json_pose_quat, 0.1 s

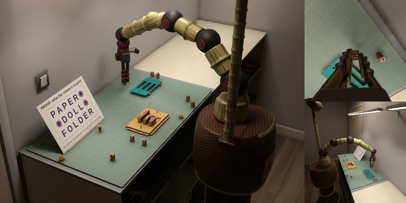R 771 -205 999, 0 0 -100, 76 -65 0, 15. Base. Camera -510 1759 2228, 42 -75 -51, -87 -49 0
{"arm": {"position": [0.771, -0.205, 0.999], "rotation": [0.001, 0.907, 0.421, -0.003], "gripper": 0.015}, "base": [0.000, 0.000, 0.000]}

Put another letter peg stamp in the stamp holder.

{"arm": {"position": [0.754, -0.192, 1.018], "rotation": [0.000, 0.898, 0.440, -0.002], "gripper": 0.010}}
